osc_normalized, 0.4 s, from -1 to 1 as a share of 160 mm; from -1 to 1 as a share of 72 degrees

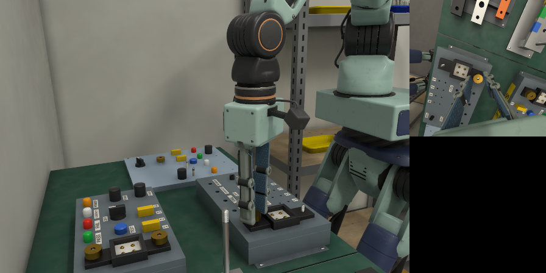R 468 231 70, 0 0 -100, 82 57 0, 32. Base. Camera 713 704 348, -31 -91 -28, -94 33 -3

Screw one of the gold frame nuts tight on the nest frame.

[0.000, -0.001, 0.004, 0.000, 0.000, 0.648, 0.53, 0.000, 0.000, 0.000]
